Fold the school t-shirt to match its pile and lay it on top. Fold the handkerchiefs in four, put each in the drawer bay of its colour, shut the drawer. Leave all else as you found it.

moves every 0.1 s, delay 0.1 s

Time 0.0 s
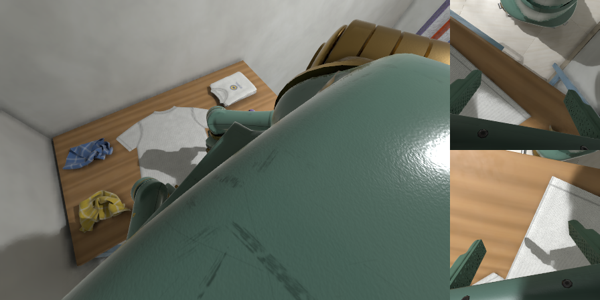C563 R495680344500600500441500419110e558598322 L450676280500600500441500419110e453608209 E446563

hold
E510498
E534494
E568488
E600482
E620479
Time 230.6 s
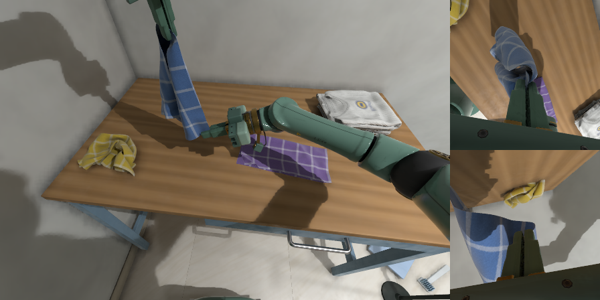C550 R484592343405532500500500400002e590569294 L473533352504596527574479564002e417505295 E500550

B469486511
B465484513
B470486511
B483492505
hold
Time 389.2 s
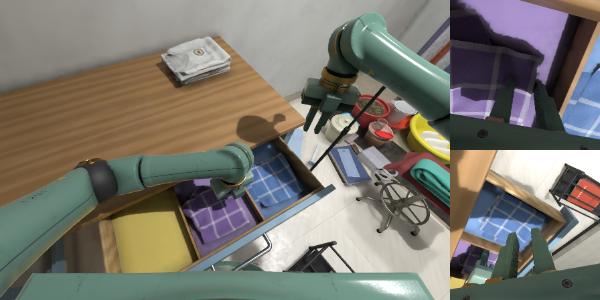C557 R559598331495598480596499471018e609558288 L505643301499600501588500547026e434588288 E500557

hold
hold
L500501500501500500497
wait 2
L500501500500500500497
hold
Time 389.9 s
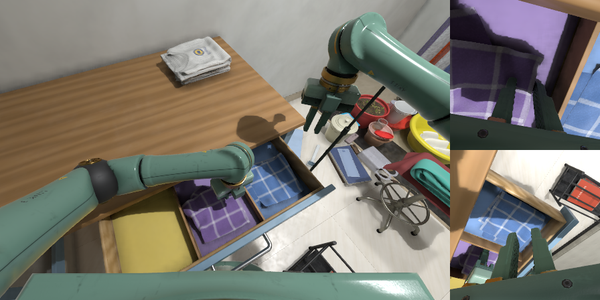C557 R559598331495598480596499471018e609558288 L505643301499600502588500547021e434587288 E500557

L500501500500500500497
hold
L500501500500499500497
hold
L500501500501500499497
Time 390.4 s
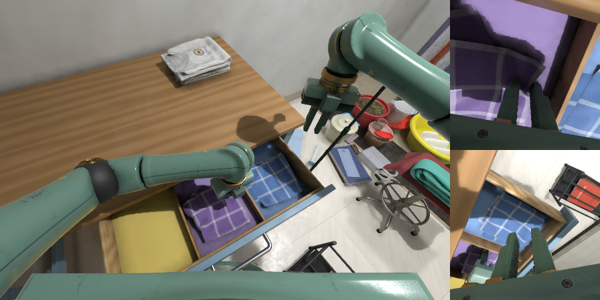C557 R559598331495598480596499471018e610558288 L505643301499600501588501548015e434587288 E500557

hold
L500501499500500500497
hold
L500501500500500500497
hold
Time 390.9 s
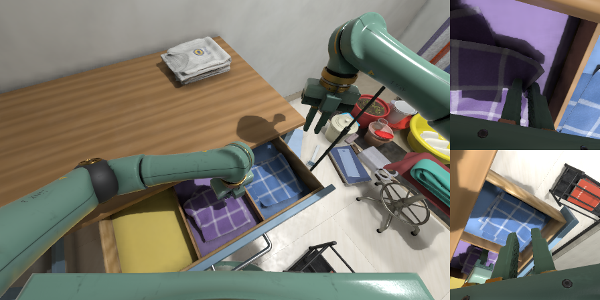C557 R559598331495598480596499471018e609558288 L505643301499600501588501547004e434587288 E500557

L500501500501500500497
hold
hold
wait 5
L499494497500497499500
L498487495499493499500
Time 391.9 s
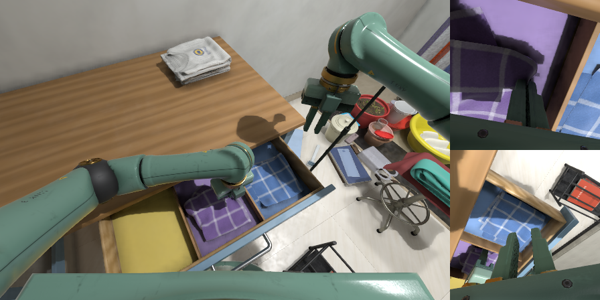C557 R559598331495598480596499471018e609558288 L505643301499600502588500547002e434587288 E500557

L497481493499490500500
L497480491499489500500
L496481490498487499500
L495484491497485498500e491496502
L493486492497483497500
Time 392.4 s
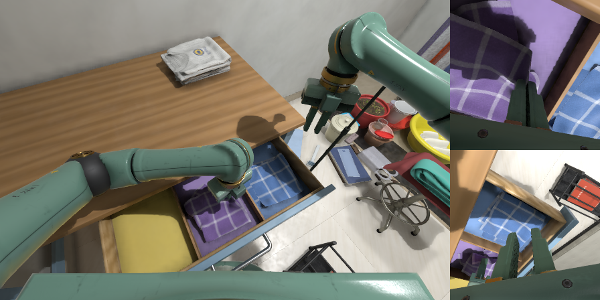C557 R559598331495598480596499471018e609558288 L504635297501600500578499562002e431584290 E500557

L492487492497482496500
L492488492497482496500
L492489492497483496500
L492491493497483497500
L492492493497483497500
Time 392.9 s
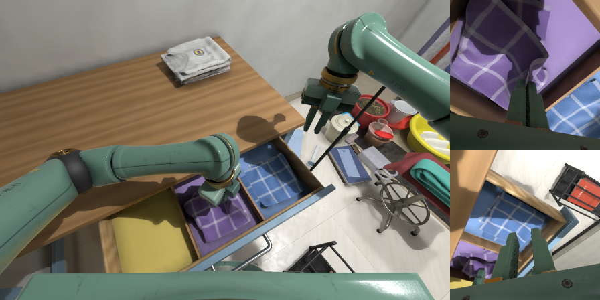C557 R559598331495598480596499471018e610558288 L500628293508600496554498584002e423582290 E500557

L492493493497483496500
L491493493498483496500
L490493494499483496500e483503492
L490493495499483496500e483503490
L490494495500483496500
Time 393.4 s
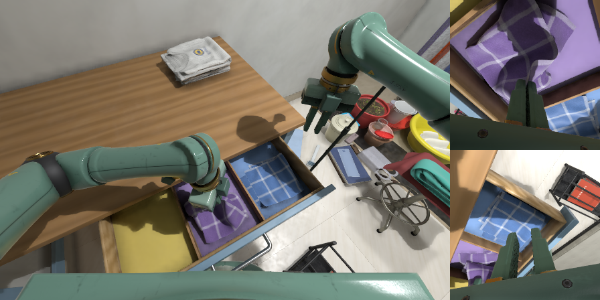C557 R559598331495598480596499471018e610558288 L495624290516599497525499597002e415581287 E500557

L490493495500483496500
L489494495500483496500
L489495496499484496500
L490497497499485497500
L491497497500487497500
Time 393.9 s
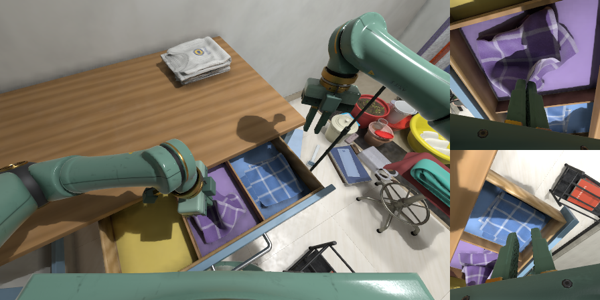C557 R559598331495598480596499471018e610558288 L489621288524597502494499600002e405582282 E500557

L493497497500490498500
L495498498500493499500
L498499499500496499500
hold
hold
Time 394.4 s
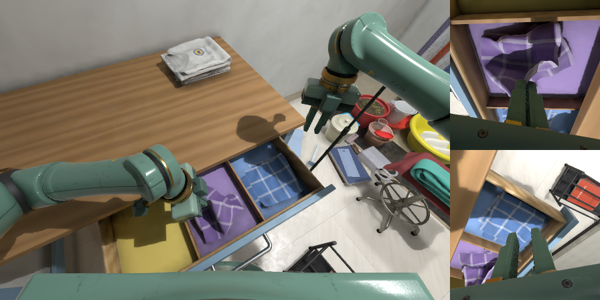C557 R559598331495598480596499471018e610558288 L486620287527596506478500597002e401582279 E500557

R496502499502498500482 L500497500500499500500
R491504498504496500500 L500494501500498500500
R487506497505494500500 L499491501500498500500
R485507496506492500500 L499489502500498500500
R483508497507490500500e492516500 L499486502500497500500
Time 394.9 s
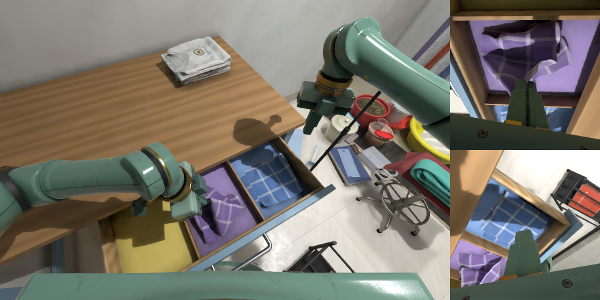C557 R556600330496599484597501476000e608560288 L486618287527596507475500597002e401580280 E500557

R481509497508490500500e489518500 L500483503500496500500
R479511496509489500500e489519498 L499480505500496500500
R479512496509488500500e488520497 L498478506500496500500
R479514496510486499500 L497476507500496501500
R480514496510486499500 L498474508500495501500
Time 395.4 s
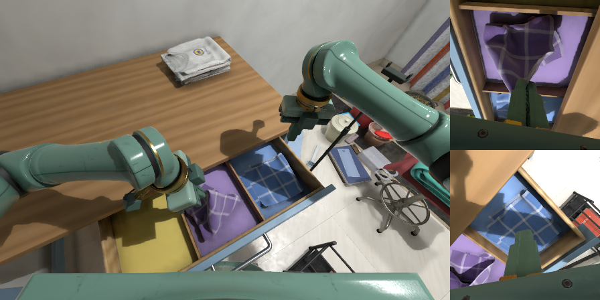C557 R546605328498600498600502496000e603569287 L485608289527596509469500595002e401574285 E500557

R482514496511486500500 L498473508499495500500e501479513
R483514496511486500500 L498471508500495500500e501478512
R484514496509488501500 L497470509501496501500
R486514497508490501500 L496467510502497502500
R487515497506491501500 L495465511503497503500
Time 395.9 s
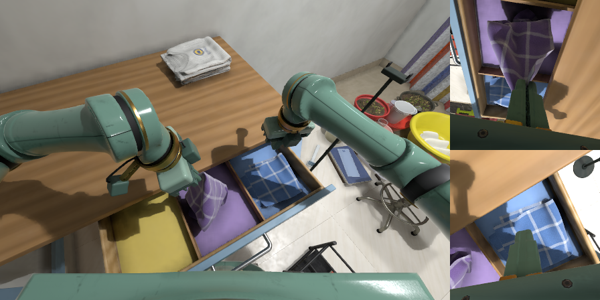C557 R536613326496599516598500522000e597582282 L484593294525596511461499592002e401561293 E500557

R488514497505492502500 L495462512503497504500
R489514497505493502500 L495459514503497504500e503459510
R491515497505493502500 L495457515504497504500e503459507
R492515497505493502500 L493458516504497504500e502459503
R492514497505492502500 L492458517504498504500e500459499
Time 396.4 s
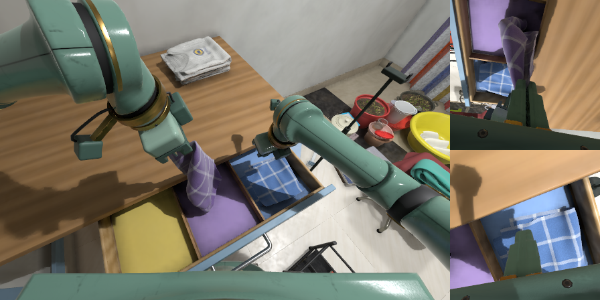C557 R530621325490597524593500536000e594591275 L481573301518597518456491589002e402540298 E500557

R493514498505492502500 L491459518503498504500e500463497
R494514500505493502500 L491460519504497504500e501466496
R495514502503496501500 L490463521504498504500e500474496
R495514503 L487465522504499504500
R495513503 L485469524503499503500
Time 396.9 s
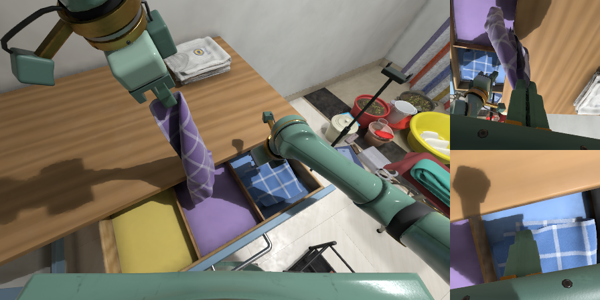C557 R527629325484594530588500547000e593595269 L476552311510596525454482587002e402521297 E500557

R496512503 L484471525503499503500
R496512503 L484472526504500503500
R497512503e494505496 L484473526504500503500
R497510503 L484476525504500502500
R498508503 L484479524503499502500e497489494
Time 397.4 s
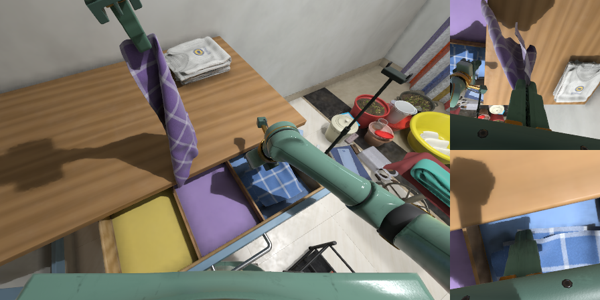C557 R524636327484594530588500547000e590597268 L468536325505595530454475586002e401513294 E500557

R499508502501500500500 L485483522503499502500
R499507502 L487485520503500502500
R499505502 L490488516502500502500
R500504502 L492490512
R500502501 L495494506502500501500
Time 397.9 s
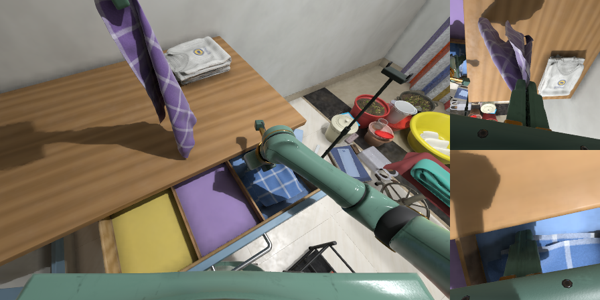C557 R524640328484594531588499547000e589598267 L461527336502594534455471584002e401509292 E500557

hold
hold
hold
hold
hold
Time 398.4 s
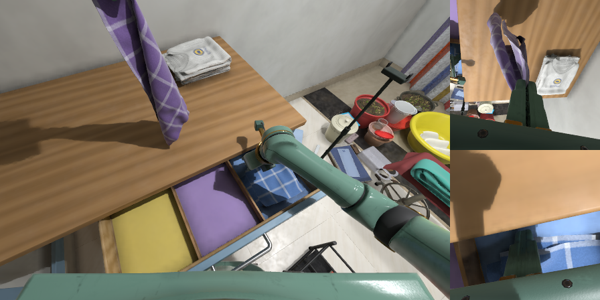C557 R524641329484594531588499547000e589598267 L459526338501594535455469584002e401509292 E500557

hold
hold
hold
hold
hold
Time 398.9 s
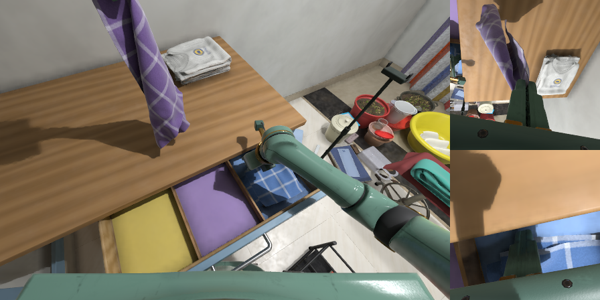C557 R524641329484594531588499547000e589598267 L459526337501594535455469584002e401509292 E500557

hold
hold
hold
hold
hold
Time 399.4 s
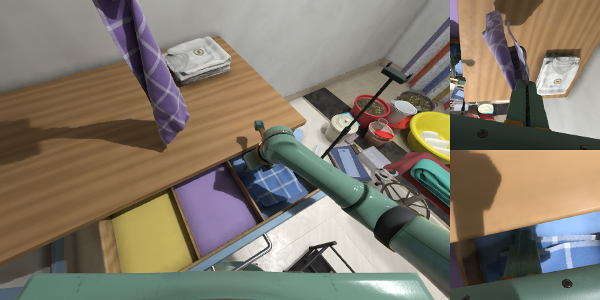C557 R524641329484594531588499547000e589598267 L459526337501594535455469584002e401509292 E500557

hold
hold
hold
hold
hold
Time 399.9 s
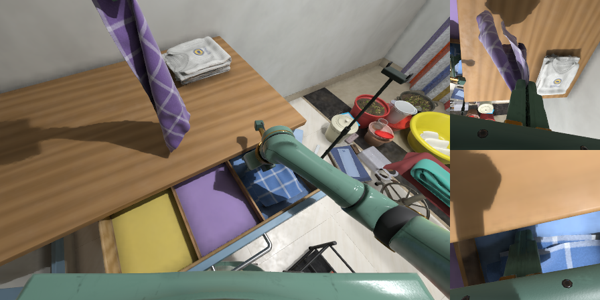C557 R524641329484594531588499547000e589598267 L459526337501594535455469584002e401509292 E500557

hold
hold
hold
hold
hold
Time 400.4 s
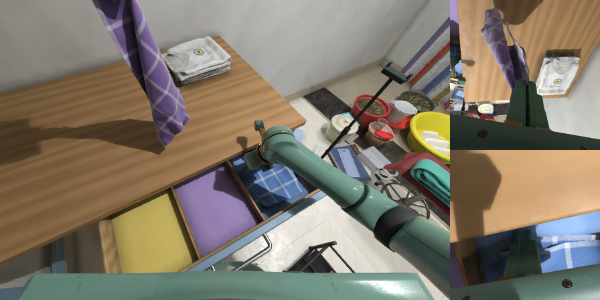C557 R524641329484594531588499547000e589598267 L459526337501594535455469584002e401509292 E500557

hold
hold
hold
hold
hold
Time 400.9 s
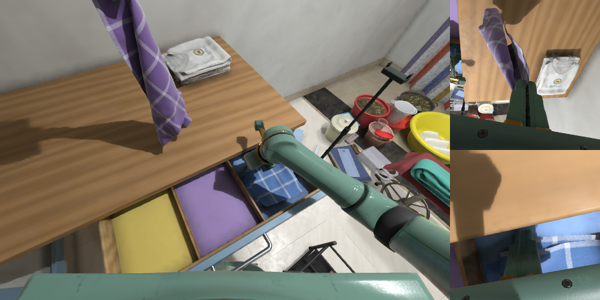C557 R524641329484594531588499547000e589598267 L459526337501594535455469584002e401509292 E500557

hold
hold
R500502499
R500504499
R500504499
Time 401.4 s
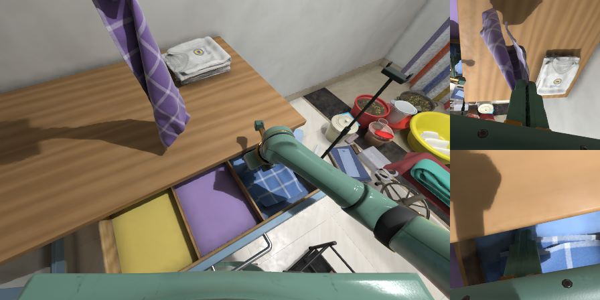C557 R524641329484594531588499547000e589598267 L459526337501594535455469584002e401509292 E500557

R500504499
hold
hold
hold
R497502497
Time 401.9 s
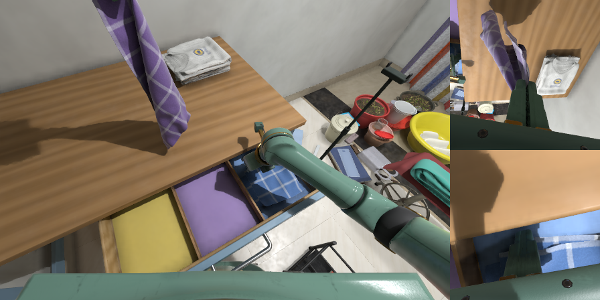C557 R524642329484594531588499547000e589599267 L459526338501594535455469584002e401509292 E500557

R494502495
R493502494
R493502494
R494502493
R493502493
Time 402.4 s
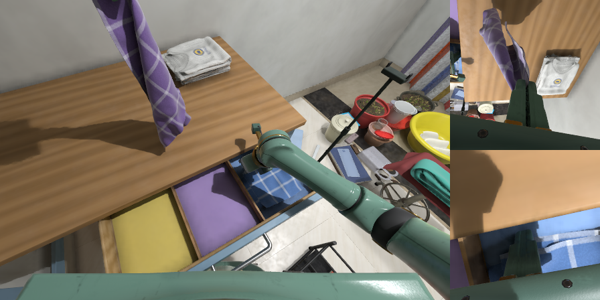C557 R521642327484594531588499547000e588599267 L459526338501594535455469584002e401509292 E500557

R493502494
R494502495
R496502496
hold
hold
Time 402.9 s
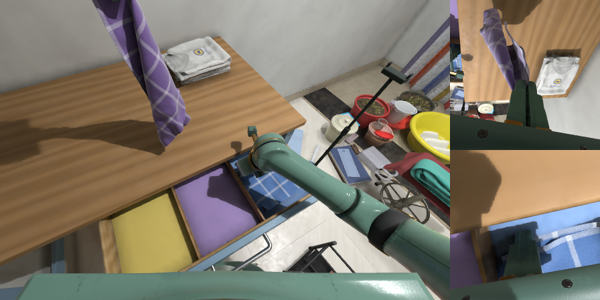C557 R518642324484594531588499547000e586600266 L459526338501594535455469584002e401509292 E500557

hold
hold
hold
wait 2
R500500498
R500499498
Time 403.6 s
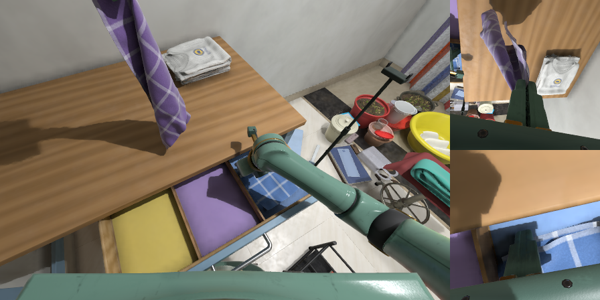C557 R518642324484594531588499547000e586600266 L459526338501594535455469584002e401509292 E500557

R501497498
R501494498
R501492498
R501491497
R501489497
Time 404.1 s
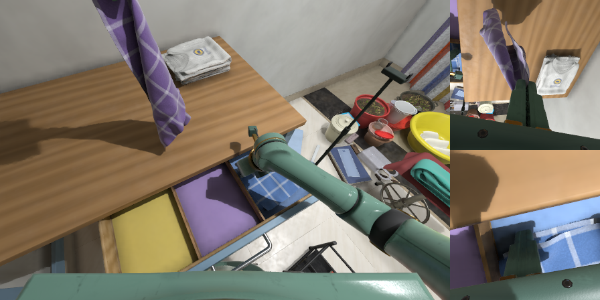C557 R519640323484594531588499547000e587600266 L459526337501594535455469584002e401509292 E500557

R502487497
R504485496498501499500
R505483496496503498500e497498505
R505480497495504498500e494497508
R504478497495505498500
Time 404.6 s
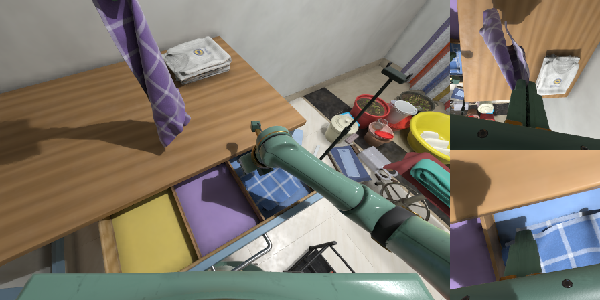C557 R520633321486595529589499545000e587599268 L459526338501594535455469584002e401509292 E500557

R503478497494506498500
R503479497492507497500
R502481498490509498500
R502481500488511498500
R503481503487512498500
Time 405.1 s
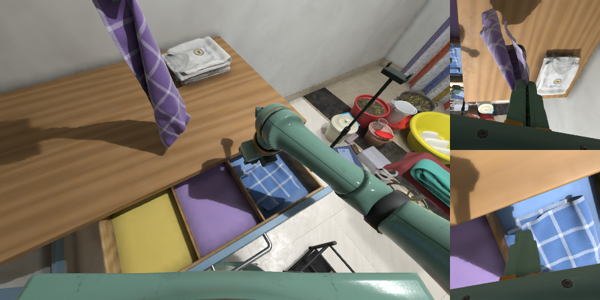C557 R522622320492598518594501534000e585594276 L459526338501594535455469584002e401509292 E500557

R503481505487513499500
R503483507486513499500e505465529
R503483508486513499500
R503483509487513499500
R501483509487513499500
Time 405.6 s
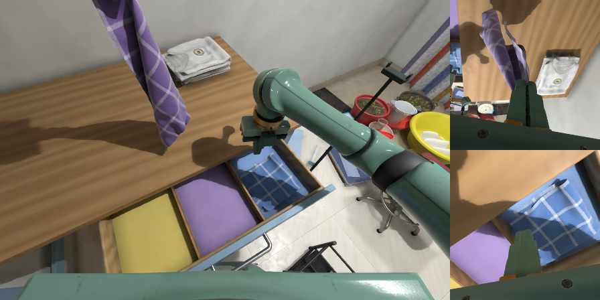C557 R523613323496600495599504511000e586579291 L459526338501594535455469584002e401509292 E500557

R500484509487512499500
R499485509487512499500
R499486509488512499500
R498487508488513499500
R496489506488513502500
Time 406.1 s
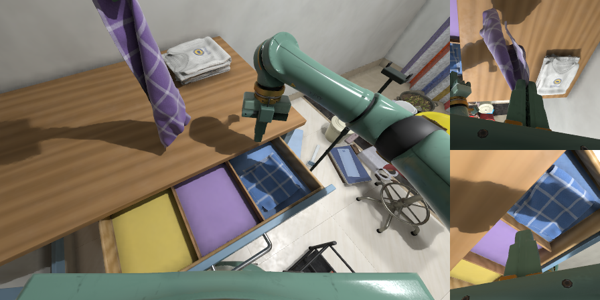C557 R523605328495596473599502487000e583565299 L459526338501594535455469584002e401509292 E500557

R494489506489513505500
R492490507490514507500
R491490509491514508500
R490490510491514508500
R489490511490514508500
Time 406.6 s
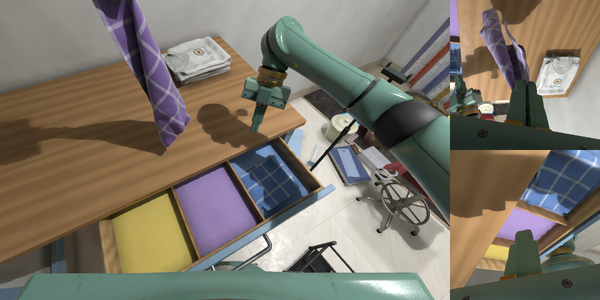C557 R520600333478588457593505462000e580561302 L459526338501594535455469584002e401509292 E500557

R488490511490514508500
R487490512491514508500e489504502
R488491512491513507500e488504501
R487493512490513507500
R486492512491513507500
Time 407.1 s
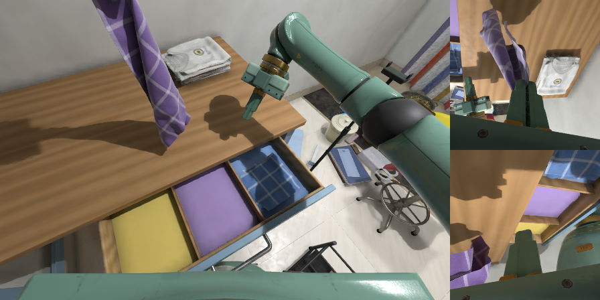C557 R514595339455574451579508439000e575561303 L459526337501594535455469584002e401509292 E500557

R486493512491513507500
R487494512492512506500
R487494512493511506500
R487495512493510506500
R488496511494510505500
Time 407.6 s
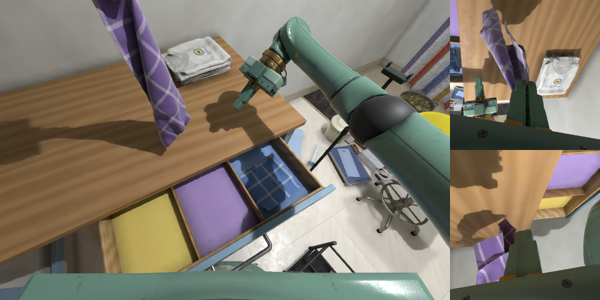C557 R507591346436559452563505422000e568560304 L459526338501594535455469584002e401509292 E500557

R489496509495509504500
R491497508495508504500e491503499
R493498506496506504500e490503499
R494499504497505503500e492503501
R496498503498503501500e496501500
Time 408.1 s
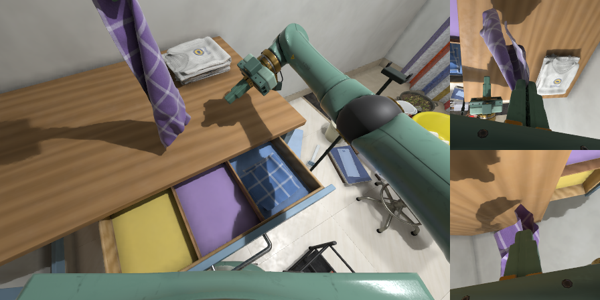C557 R501590351424549457550501413000e563560304 L459526338501594535455469584002e401509292 E500557

hold
hold
hold
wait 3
R501500499
hold
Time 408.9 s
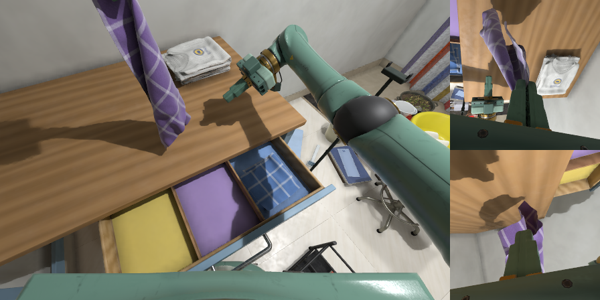C557 R500590352423547458548500412000e562561304 L459526338501594535455469584002e401509292 E500557

hold
hold
R500499499500500500540
R500499499500500500540
R500499500500500500540
R500499500500500500533
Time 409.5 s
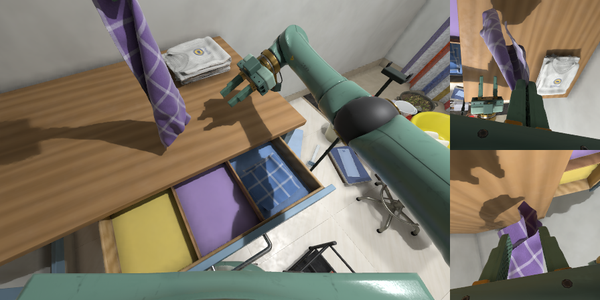C557 R501590352423547458548499412046e562561304 L459526338501594535455469584002e401509292 E500557

hold
R500500499
hold
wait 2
R500499499 L500499499500502501500
R499499498 L500499499500505502500
